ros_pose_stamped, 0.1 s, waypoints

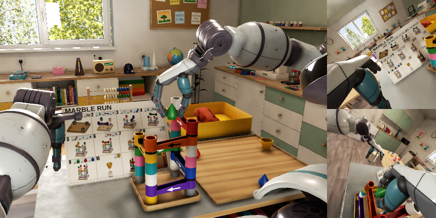R 656 122 327, -1 0 -100, 71 71 -1, 29, tips 21 33 153, 34 83 154, 9 83 155. L 807 445 205, 20 -6 -98, -94 26 -21, 119, tips 22 14 152, 30 -130 154, 6 -130 154. Camera -97 578 604, 83 -47 -29, -49 -87 1
right_pose: {position: {x: 0.6562, y: 0.1219, z: 0.3272}, orientation: {x: -0.382, y: -0.924, z: 0.003, w: 0.003}}
right_gripper: {position: 0.0292}
right_thumb: {thumb_x: 0.0214, thumb_y: 0.0332, thumb_z: 0.1529}
right_index: {index_x: 0.0341, index_y: 0.0826, index_z: 0.1539}
right_middle: {middle_x: 0.0091, middle_y: 0.0830, middle_z: 0.1545}
left_pose: {position: {x: 0.8073, y: 0.4452, z: 0.2053}, orientation: {x: -0.603, y: 0.791, z: -0.083, w: 0.062}}
left_gripper: {position: 0.1190}
left_thumb: {thumb_x: 0.0215, thumb_y: 0.0136, thumb_z: 0.1519}
left_index: {index_x: 0.0299, index_y: -0.1296, index_z: 0.1536}
left_middle: {middle_x: 0.0058, middle_y: -0.1301, middle_z: 0.1545}

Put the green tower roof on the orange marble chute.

right_pose: {position: {x: 0.6741, y: 0.1826, z: 0.3075}, orientation: {x: -0.380, y: -0.925, z: 0.001, w: 0.000}}
right_gripper: {position: 0.0144}
right_thumb: {thumb_x: 0.0225, thumb_y: 0.0532, thumb_z: 0.1478}
right_index: {index_x: 0.0328, index_y: 0.0741, index_z: 0.1515}
right_middle: {middle_x: 0.0086, middle_y: 0.0721, middle_z: 0.1506}
left_pose: {position: {x: 0.8073, y: 0.4449, z: 0.2052}, orientation: {x: -0.608, y: 0.787, z: -0.080, w: 0.060}}
